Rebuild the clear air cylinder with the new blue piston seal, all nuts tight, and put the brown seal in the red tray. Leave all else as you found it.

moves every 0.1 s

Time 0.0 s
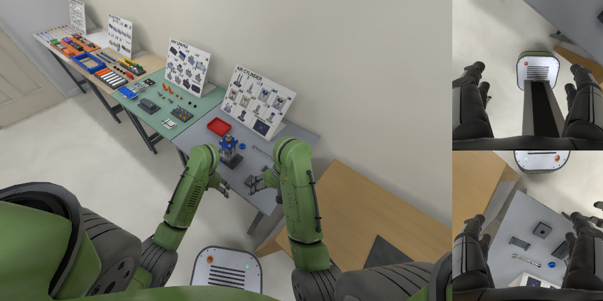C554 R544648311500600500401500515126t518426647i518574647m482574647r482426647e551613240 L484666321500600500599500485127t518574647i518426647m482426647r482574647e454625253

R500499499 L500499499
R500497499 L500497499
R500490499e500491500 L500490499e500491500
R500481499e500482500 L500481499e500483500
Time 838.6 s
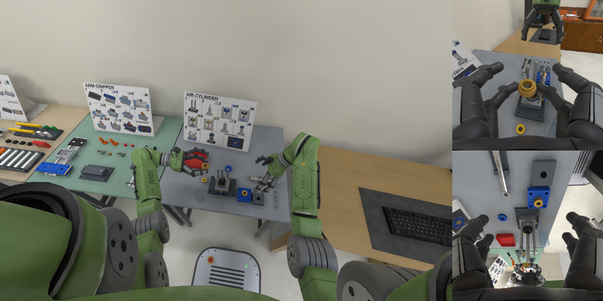C554 R539661333460591506485500401119t518432646i518568647m482568647r482432647e554623256 L477656346597526503503499400075t518545647i518455647m482478647r482522647e445630273

L481519503500495501500
L481519504500495501500
L480519504501495501500
L481519503501494500500
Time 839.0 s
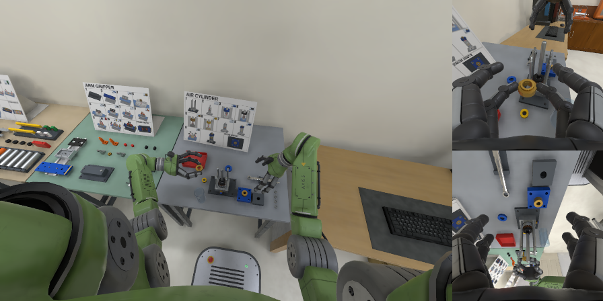C554 R539661334460591506485500401119t518432646i518568647m482568647r482432647e554623256 L469664348596526509510500400075t518545647i518455647m482478647r482522647e442632274

L483519502500495500500
L486521501500496501500
L490522501500497501500
L494525500
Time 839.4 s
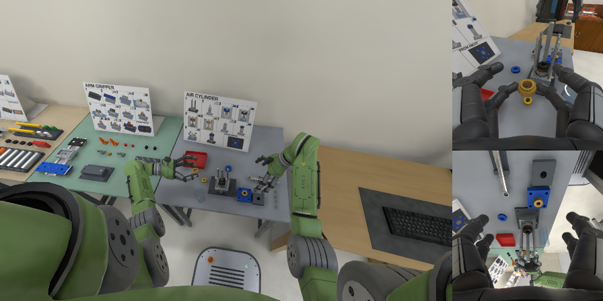C554 R539661334460591506485500401119t518432646i518568647m482568647r482432647e554623256 L463673350596526514515500401075t518545647i518455647m482478647r482522647e440633276

L497526500500498501500
L499527499
L500527499
L501527499
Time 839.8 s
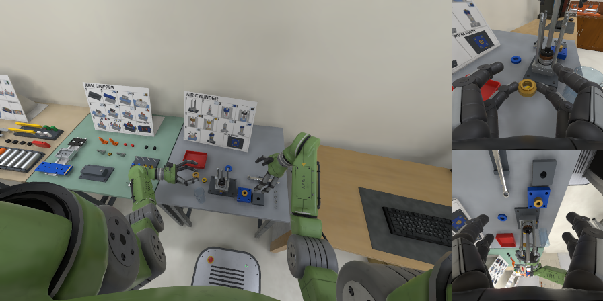C554 R539661333460591506485500401119t518432646i518568647m482568647r482432647e554623256 L463685350595526515516499401075t518545647i518455647m482478647r482522647e438634279

L501527499
L500524499
L500520498
L500514498
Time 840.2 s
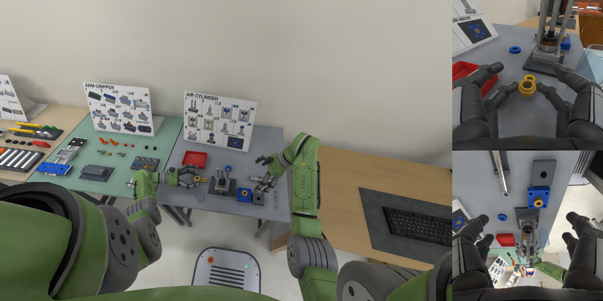C554 R539661333460591506485500401119t518432646i518568647m482568647r482432647e554623256 L463694349595526515516499401075t518545647i518455647m482478647r482522647e435634284

L500508499
hold
L501500499500500500500
hold
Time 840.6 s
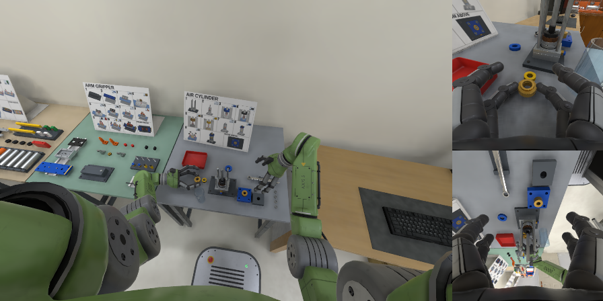C554 R539661333460591506485500401119t518432646i518568647m482568647r482432647e554623256 L463697349595526516516499401075t518545647i518455647m482478647r482522647e434634286

hold
L500501499
L500503499
L500503499
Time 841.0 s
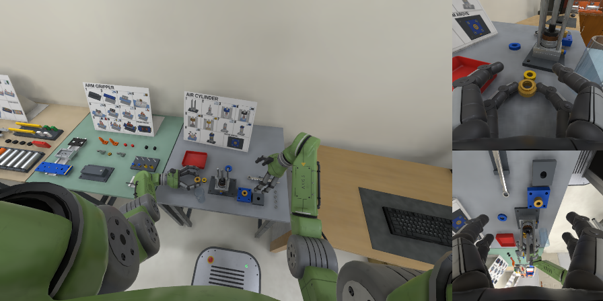C554 R539661333460591506485500401119t518432646i518568647m482568647r482432647e554623256 L463697349595526516516499401075t518545647i518455647m482478647r482522647e433633287

L500503499
hold
L501501499
hold
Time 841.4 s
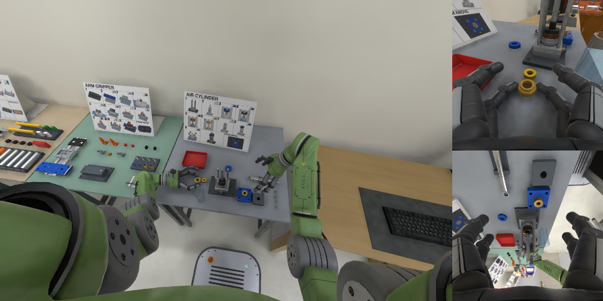C554 R539661333460591506485500401119t518432646i518568647m482568647r482432647e554623256 L463699349595526516516499401075t518545647i518455647m482478647r482522647e433633288

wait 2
Lt500494500i500506500m500502499r500499500
L500500499t500489500i500511500
Lt500497500i500505500m500508498r500494499
Lt500491499i500516498m500521493r500480493
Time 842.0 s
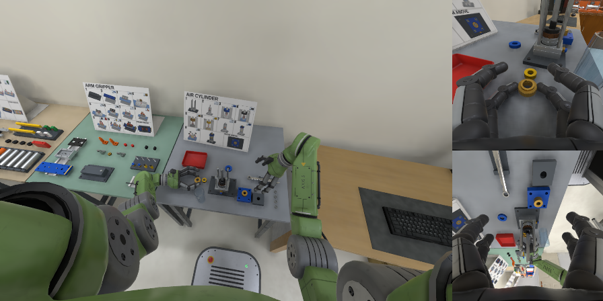C554 R539661333460591506485500401119t518432646i518568647m482568647r482432647e554623256 L463699350595526516516500401061t518538647i518462647m482478647r482523647e432633288

Lt500496500i500504500m500487499r500512499
Lt500495500i500503500m500484499r500515499
Lm500482499r500517499
Lm500487499r500512499
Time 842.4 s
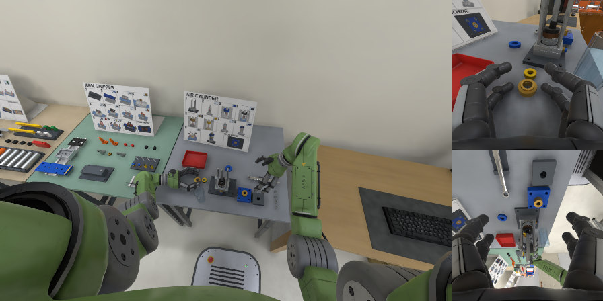C554 R539661333460591506485500401119t518432646i518568647m482568647r482432647e554623256 L463699350595526516516499401050t518533647i518468646m482466646r482534646e432633288

Lr500507499
Lm500496500r500503500
L501499499m500499500r500501500
Lm500501501r500499501
Lm500503501r500497501
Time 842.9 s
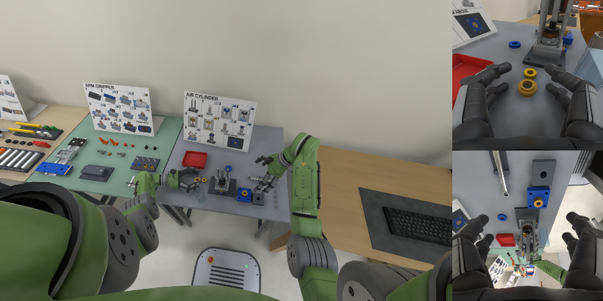C554 R539661333460591506485500401119t518432646i518568647m482568647r482432647e554623256 L463699350595526516516499401050t518533647i518468646m482460646r482539646e432633288

L501498499m500504501r500496501
L501496499m500505501r500495501
L501492499m500505500r500496500
L500488499r500497500
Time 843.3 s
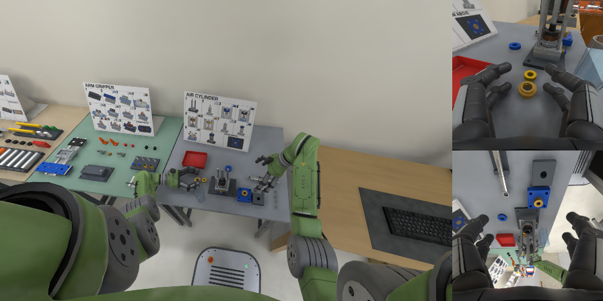C554 R539661333460591506485500401119t518432646i518568647m482568647r482432647e554623256 L463697349595526516516499401050t518533647i518468646m482465647r482535647e433633287

L501484499
L501480499
L501483499
L501491499
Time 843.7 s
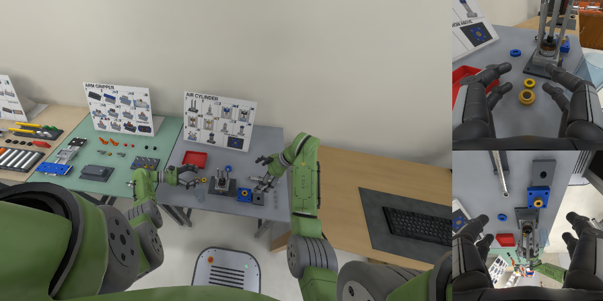C554 R539661334460591506485500401119t518432646i518568647m482568647r482432647e554623256 L463690350595527516516500401050t518533647i518468646m482466646r482534647e436634282

hold
L500499499
hold
L501498498t500506500i500494500m500495500r500505500
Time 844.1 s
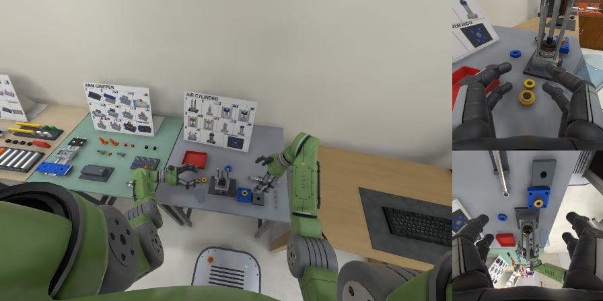C554 R539661333460591506485500401119t518432646i518568647m482568647r482432647e554623256 L463690349595526516516499401050t518533647i518467646m482466646r482534647e436634282

L504496498500501501500t500512500i500488500m500489500r500511500
L507493497500502501500i500488500m500489500r500511500
L511488497500504501500i500492500
L515485496500505502500
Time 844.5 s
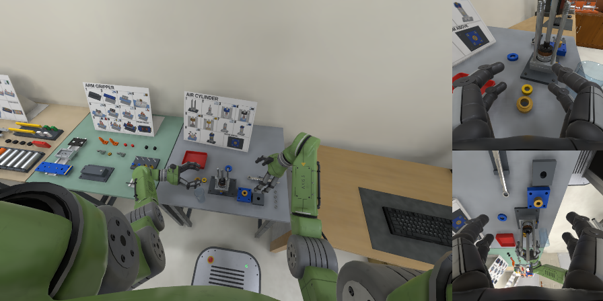C554 R539661334460591506485500401119t518432646i518568647m482568647r482432647e554623256 L466687349595528512512499401073t518544647i518456646m482456647r482544647e438634281

L517483495500505502500
L517482494500505502500
L517482494500506502500
L518482495500506502500
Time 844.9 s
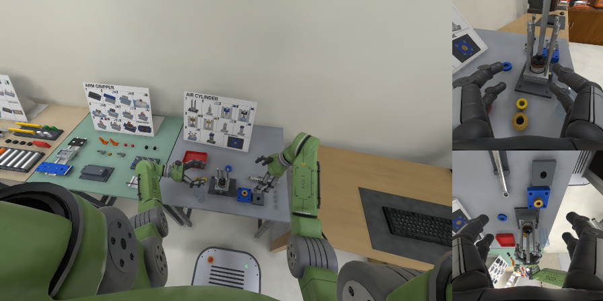C554 R539661334460591506485500401119t518432646i518568647m482568647r482432647e554623256 L473680347595532505505500400074t518545647i518455646m482455646r482545647e442634277

L517482496500506501500
L517483495500506501500e506501498
L517485495500506502500
L518490495500505501500
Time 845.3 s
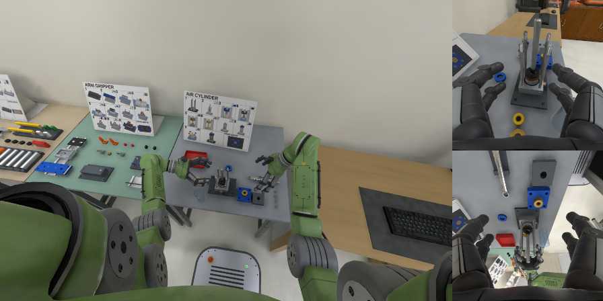C554 R539660333460591506485500401119t518432646i518568647m482568647r482432647e554623256 L479674345594534498498499400074t518545647i518455646m482455646r482545647e445633275

L518496495500505500500
L520504494500506500500
L520509494500505500500
L520511495500505500500
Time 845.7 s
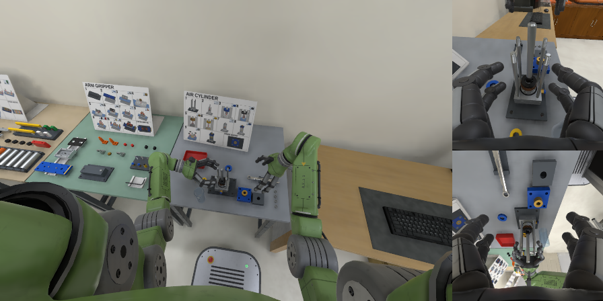C554 R539660334460591506485500401119t518432646i518568647m482568647r482432647e554623256 L488675342593534490490499401074t518545647i518455646m482455646r482545647e447633276

L520513495500504500500
L519513496501503500500
L517514495500502500500
L513511496
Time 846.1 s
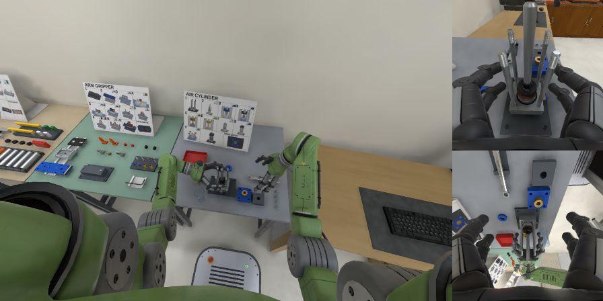C554 R539660333460591506485500401119t518432646i518568647m482568647r482432647e554623256 L496681341593534486485499401074t518545647i518455646m482455646r482545647e449634277

L508507498
L504504498
hold
hold
hold
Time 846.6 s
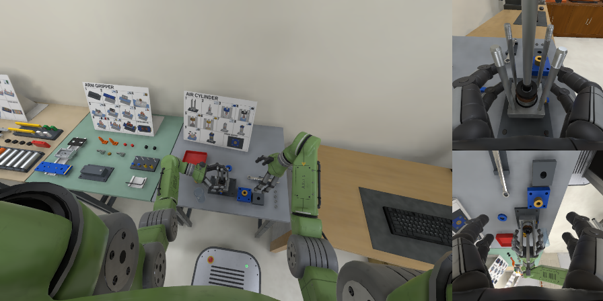C554 R539660333460591506485500401119t518432646i518568647m482568647r482432647e554623256 L497683341593534486485499401074t518545647i518455646m482455646r482545647e450635277

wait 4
L499500500
L499501501
hold
hold
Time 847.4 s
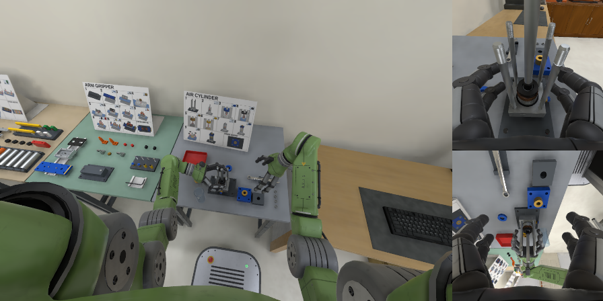C554 R539660333460591506485500401119t518432646i518568647m482568647r482432647e554623256 L497683341593534486485499401074t518545647i518455646m482455646r482545647e450635278

hold
Lm500511500r500489500
hold
Lm500510500r500489500
Lm500509500r500491500
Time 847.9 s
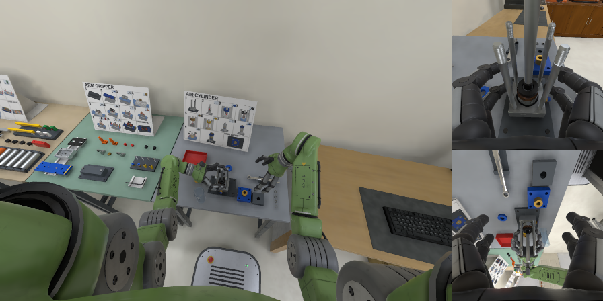C554 R539660333460591506485500401119t518432646i518568647m482568647r482432647e554623256 L497683341593534486485499401074t518545647i518455646m482464647r482536647e450635278

Lm500509500r500491500
Lm500509500r500491500
Lm500508500r500493500
Lm500505500
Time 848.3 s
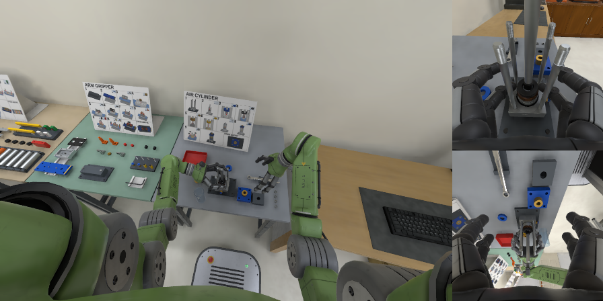C554 R539660333460591506485500401119t518432646i518568647m482568647r482432647e554623256 L497683341593534486485499401074t518545647i518455646m482475647r482526647e450635278

Lr500496500
Lm500503500r500493499
Lm500505499r500491498
Lm500507499r500490498
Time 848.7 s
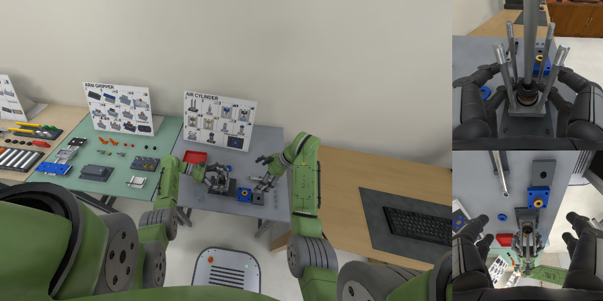C554 R539660334460591506485500401119t518432646i518568647m482568647r482432647e554623256 L497683341593534486485499401074t518545647i518455646m482475647r482524647e450635278

L500499499m500508498r500489497
L500498499m500510498r500489497
L500497499m500511497
L500496499
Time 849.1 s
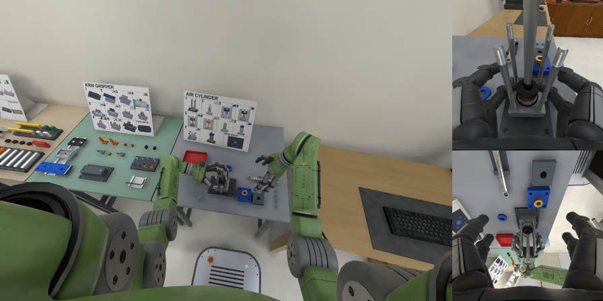C554 R539660334460591506485500401119t518432646i518568647m482568647r482432647e554623256 L497683341593534486485499401074t518545647i518455646m482476647r482524647e450635278

L500495499
L500495499501501500500
L501495499
L501497499500500500500
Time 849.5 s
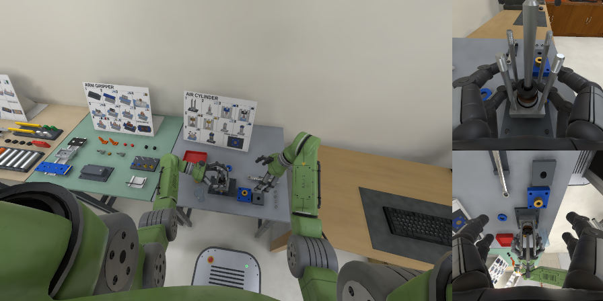C554 R539660334460591506485500401119t518432646i518568647m482568647r482432647e554623256 L497681341593535485484500401074t518545647i518455646m482476647r482524647e450635277

L500498499
hold
L500499499
L500499499
L500495499
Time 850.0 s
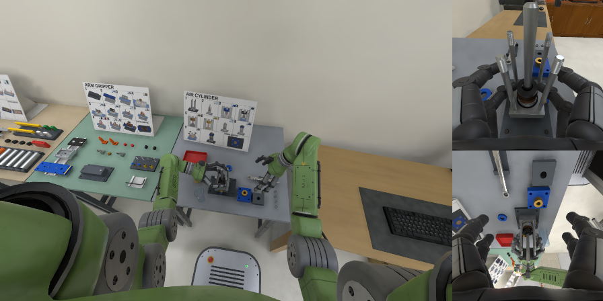C554 R539660333460591506485500401119t518432646i518568647m482568647r482432647e554623256 L497680341593535486485499401074t518545647i518455646m482476647r482524647e450635277

L500490498
L500486498
L500485498
L500482499
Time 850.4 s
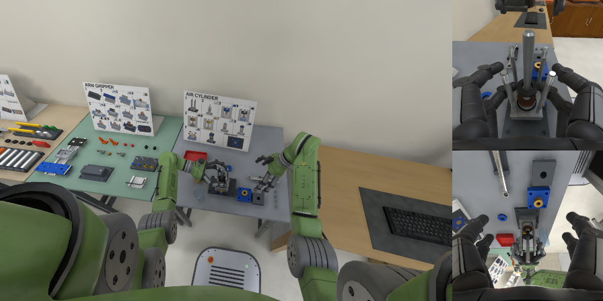C554 R539660333460591506485500401119t518432646i518568647m482568647r482432647e554623256 L497675341593535486485500401074t518545647i518455646m482476647r482524647e450634276

L501480499
L500478499
L500478499
L500478500
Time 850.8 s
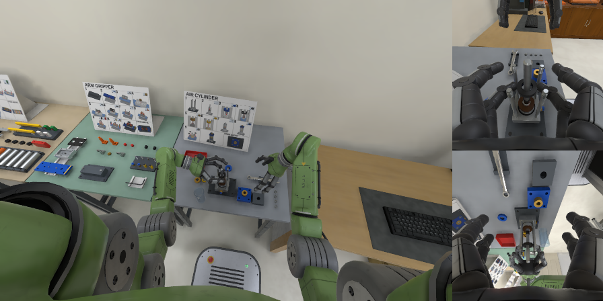C554 R539660333460591506485500401119t518432646i518568647m482568647r482432647e554623256 L497667341593535486485500401074t518545647i518455646m482476647r482524647e450632274

L501479499
L500478499
L500478499
L500478499
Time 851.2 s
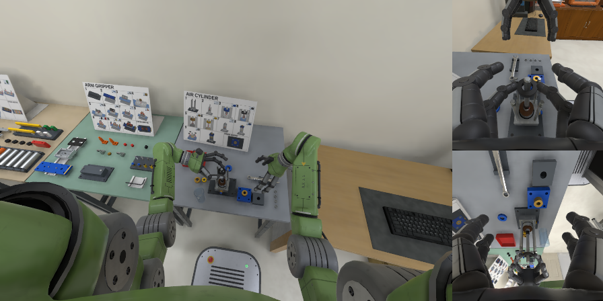C554 R539660334460591506485500401119t518432646i518568647m482568647r482432647e554623256 L497657341593535486485500401074t518545647i518455646m482476647r482524647e450630273

L501479499
L500478499
L500478499
L498484499
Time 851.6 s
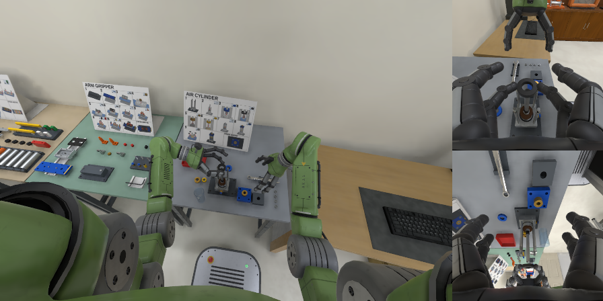C554 R539660334460591506485500401119t518432646i518568647m482568647r482432647e554623256 L497649341593535486485500401074t518545647i518455646m482476647r482524647e450628273

L497490499
L495495500
L493498501500499500500
L488500503500497500500
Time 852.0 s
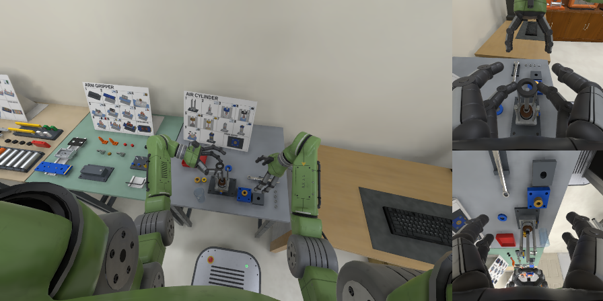C554 R539660334460591506485500401119t518432646i518568647m482568647r482432647e554623256 L494647341593535487486499401074t518545647i518455646m482476647r482524647e450627273

L483501504500495500500
L478502504500494500500
L475504504501494500500
L474508504501494500500
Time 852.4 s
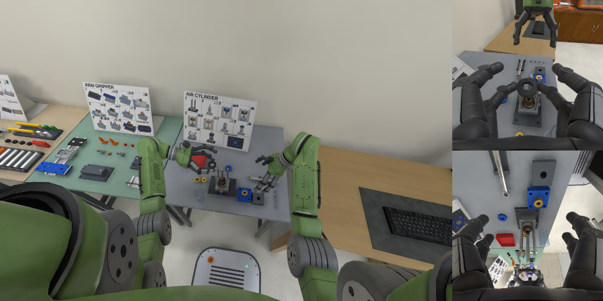C554 R539660334460591506485500401119t518432646i518568647m482568647r482432647e554623256 L485649344594534495494500400074t518545647i518455646m482476647r482524647e448627273

L474511504500495500500
L475514503500495500500
L476515503500495500500
L476515502500496500500
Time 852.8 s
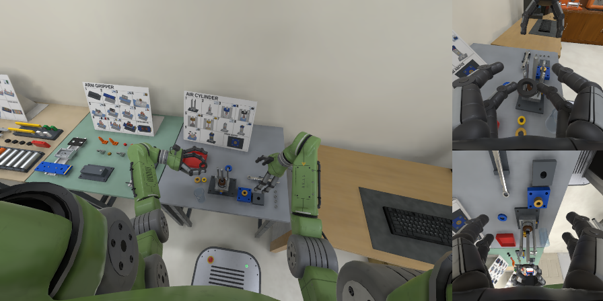C554 R539660334460591506485500401119t518432646i518568647m482568647r482432647e554623256 L475655346594534501502500400074t518545647i518455646m482476647r482524647e445628273

L476515502500496501500
L477516502500495501500
L477516502500495501500
L477516502500496500500
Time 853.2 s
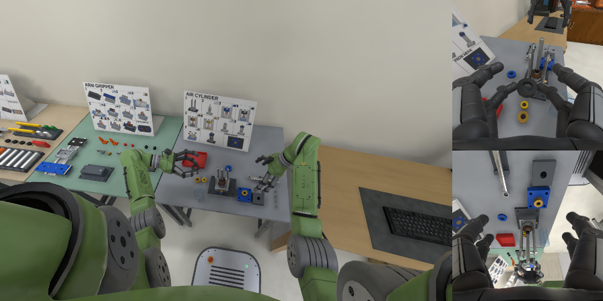C554 R539660334460591506485500401119t518432646i518568647m482568647r482432647e554623256 L466661347594534507507500400074t518545647i518455646m482476647r482524647e442629275

L476515502500496500500
L477516502500495501500
L478516502500495501500
L481518501
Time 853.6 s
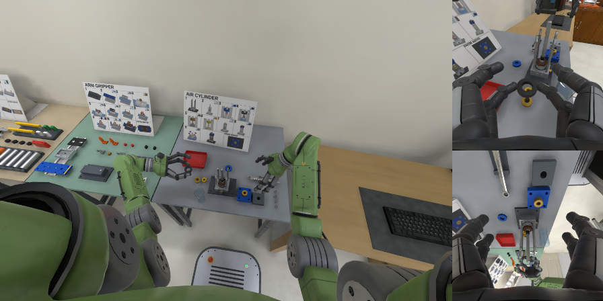C554 R539660334460591506485500401119t518432646i518568647m482568647r482432647e554623256 L455668349593534513514499401074t518545647i518455646m482476647r482524647e438629277

L486520501500497501500
L492523500
L497526499
L499527499
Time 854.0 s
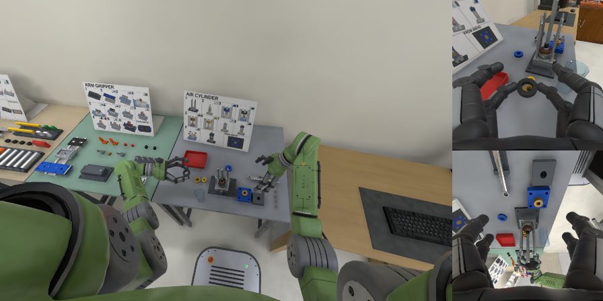C554 R539660334460591506485500401119t518432646i518568647m482568647r482432647e554623256 L452679350593534514516499401074t518545647i518455646m482476647r482524647e435631280

L500528499
L500528499
L500528498
L500525498
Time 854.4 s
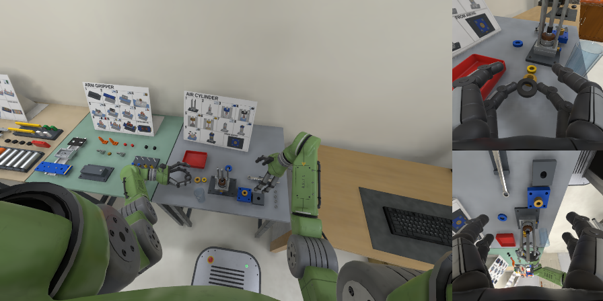C554 R539660333460591506485500401119t518432646i518568647m482568647r482432647e554623256 L452691349593534514515499401074t518545647i518455646m482476647r482523647e432632284

L501521499
L501515499
L501509499
L500505499
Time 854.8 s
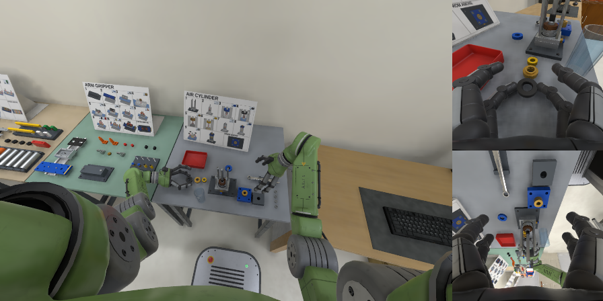C554 R539660333460591506485500401119t518432646i518568647m482568647r482432647e554623256 L452696349593534515516500401074t518545647i518455646m482476647r482523647e430632287

L500504499
L501503499
L500501500
hold
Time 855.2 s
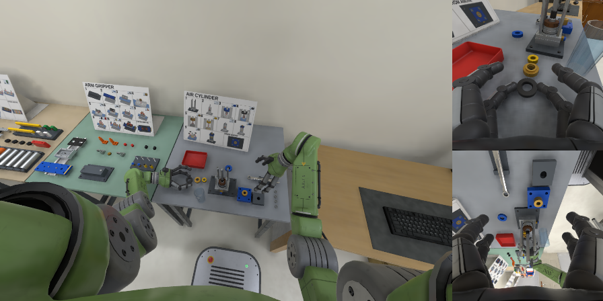C554 R539660333460591506485500401119t518432646i518568647m482568647r482432647e554623256 L452698350593535515516500401074t518545647i518455646m482476647r482524647e429631288

hold
Lm500502499r500499499
L501500499m500503499r500498499
Lm500504498
Lm500506498r500496499
Lm500507498r500494499
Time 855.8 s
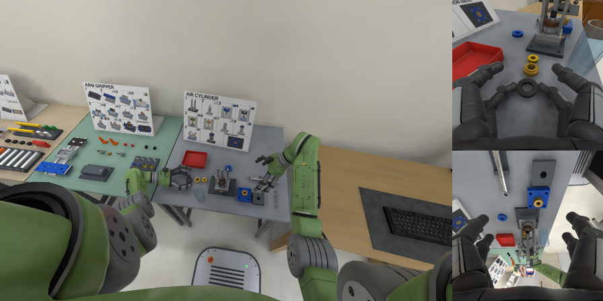C554 R539660334460591506485500401119t518432646i518568647m482568647r482432647e554623256 L452698350593535515516500401074t518545647i518455646m482476646r482525647e429631288

L501501499m500508498r500493498
Lm500502500r500498500
Lr500496500
Lm500503501
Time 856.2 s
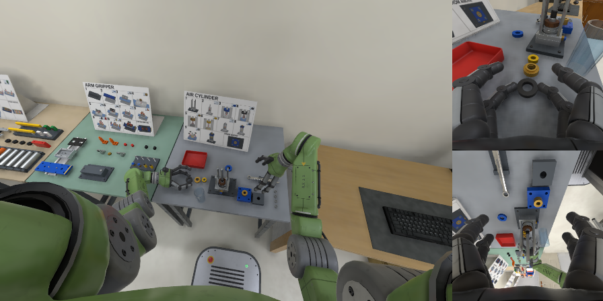C554 R539660334460591506485500401119t518432646i518568647m482568647r482432647e554623256 L452698350593535515516500401074t518545647i518455646m482476647r482525647e428631289

Lm500505501
Lt500497500i500503500m500501500r500499500
Lt500491500i500509500m500500499
L502500498500500500500t500498500i500504500m500506498r500494498
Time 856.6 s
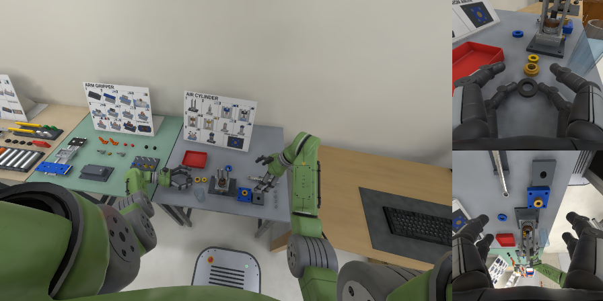C554 R539660334460591506485500401119t518432646i518568647m482568647r482432647e554623256 L452698350593535515516500401068t518541647i518458646m482476647r482525647e429631289

Lt500493499i500513499m500517495r500484495
Lt500495500i500505500m500489499r500511499
Lm500486499r500513499
Lm500484499r500515499
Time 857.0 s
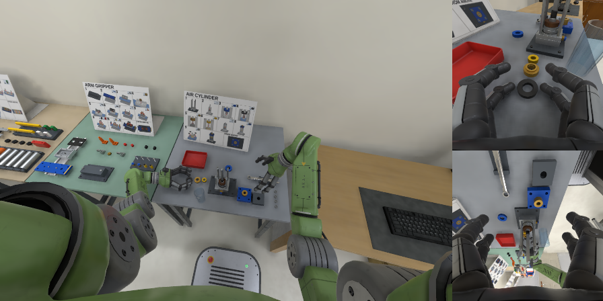C554 R539660334460591506485500401119t518432646i518568647m482568647r482432647e554623256 L452698350593535515516500401053t518535646i518466646m482471646r482529646e429631288

Lm500488499r500511500
Lm500493500r500507500
Lr500504501
Lm500501501r500502501
L500499499m500503501r500500501
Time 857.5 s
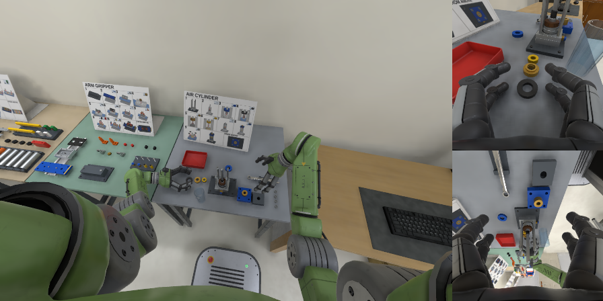C554 R539660334460591506485500401119t518432646i518568647m482568647r482432647e554623256 L452698350593535515516500401053t518534647i518466646m482460646r482539646e429631288

L501497499m500504501r500499501
L501494499m500505501r500498501
L501490499m500504500r500496500
L500486499r500496500
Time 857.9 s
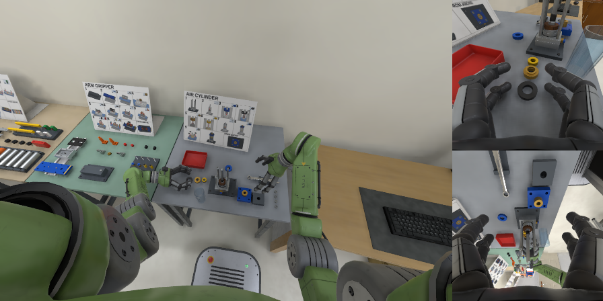C554 R539660333460591506485500401119t518432646i518568647m482568647r482432647e554623256 L452696350593535515516500401053t518534647i518466646m482465647r482537647e430632286

L501483498r500496500
L500481499r500498500
L500486499
hold
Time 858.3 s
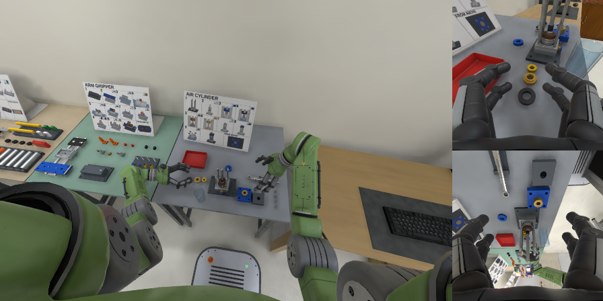C554 R539660334460591506485500401119t518432646i518568647m482568647r482432647e554623256 L452690349592535515516500401053t518534647i518466646m482466647r482534647e432632283

hold
hold
L503497499t500503500i500497500m500497500r500502500
L507495498500501500500t500509500i500492500m500492500r500508500e505503497
